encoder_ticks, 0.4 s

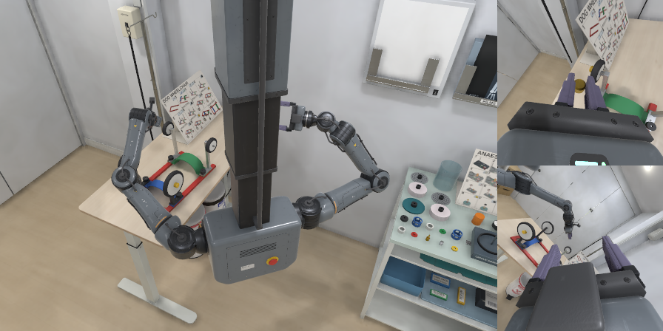R joints 90 81 -21 127 -41 28 68, 330 -193 1421, 50 87 2, 38 -24 89, 82. L joints 110 34 -82 60 -63 -11 -100, 784 263 1193, 80 -13 -58, -38 -87 -32, 22. Torso joints 291. Base. Camera -821 249 2228, 72 -21 -66, -29 -96 -1
3071,2964,1811,3496,1580,2363,2819,82,3299,2431,1118,2727,1336,1926,916,22,291,0,0,2048

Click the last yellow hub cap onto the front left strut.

3071,2964,1811,3496,1580,2364,2819,82,3323,2355,1103,2810,1374,1849,891,0,291,0,0,2048
